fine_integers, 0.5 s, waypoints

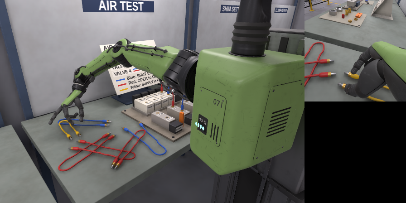R 339 -598 917, -10 42 -90, 97 26 1, 8, tips 19 27 125, 21 67 126, 6 33 91, -18 145 97. Base. Camera 409 287 1361, -42 -82 -39, -89 45 0
33886,-59779,91721,-16833,-21920,-3977,810,1920,2729,12459,2062,6731,12588,572,3347,9146,-1751,14484,9722,0,0,0

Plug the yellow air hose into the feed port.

34367,-59718,86234,-18182,-22106,-3124,758,2043,2651,12450,2060,6736,12586,574,3340,9146,-1745,14478,9704,1,0,-1
